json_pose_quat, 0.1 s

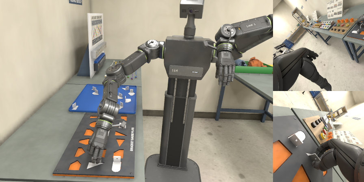R 710 -341 33, 14 -26 -96, 98 17 10, 21, tips 13 23 105, 20 56 105, 5 56 105, -8 35 54, -18 33 48. L 459 117 324, 0 0 -100, -100 0 0, 81, tips 13 10 103, 18 -89 104, 3 -90 105, -11 -90 102, -24 -88 86. Base. Camera 1340 -87 571, -92 -15 -35, -18 98 4
{"right": {"position": [0.710, -0.341, 0.033], "rotation": [0.138, 0.643, 0.752, -0.053], "gripper": 0.021, "thumb": [0.013, 0.023, 0.105], "index": [0.020, 0.056, 0.105], "middle": [0.005, 0.056, 0.105], "ring": [-0.008, 0.035, 0.054], "little": [-0.018, 0.033, 0.048]}, "left": {"position": [0.459, 0.117, 0.324], "rotation": [0.001, 0.708, -0.706, -0.001], "gripper": 0.081, "thumb": [0.013, 0.010, 0.103], "index": [0.018, -0.089, 0.104], "middle": [0.003, -0.090, 0.105], "ring": [-0.011, -0.090, 0.102], "little": [-0.024, -0.088, 0.086]}, "base": [0.000, 0.000, 0.000]}

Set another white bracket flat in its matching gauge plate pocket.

{"right": {"position": [0.708, -0.341, 0.051], "ring": [-0.008, 0.034, 0.056], "little": [-0.017, 0.033, 0.049]}}
